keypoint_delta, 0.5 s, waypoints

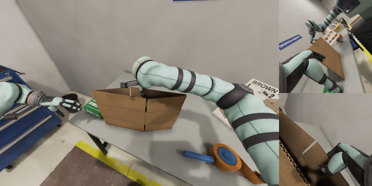R 15 306 355, 1 100 5, 3 -5 100, 0, tips 13 23 103, 17 35 103, 4 32 101. L -326 358 274, 37 93 5, -92 38 -13, 81, tips 12 11 103, 18 -89 104, 4 -90 105. Base. Head 0 33. Camera 564, 0 66 75, 100 0 0

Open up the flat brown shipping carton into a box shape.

R500503501499499494500499506t500495500i501506502m499507501 L500500501500501499500501499t500500500i500500500 B500500500 E501500
